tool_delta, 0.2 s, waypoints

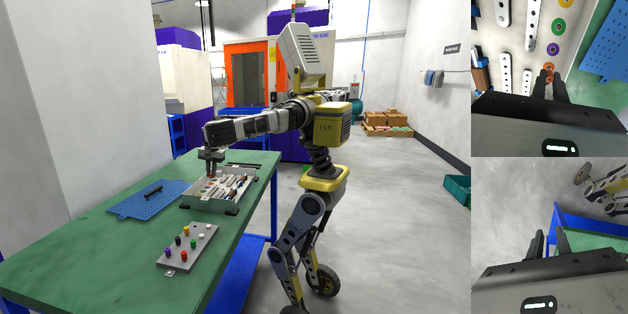R 348 331 1549, 0 100 0, 9 0 -100, 24. L -132 413 1011, -12 99 4, -94 -12 32, 14. Base. Camera 478, -2 32 95, 100 5 0

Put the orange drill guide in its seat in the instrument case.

R500500500 L500500504500500500486 B500500500
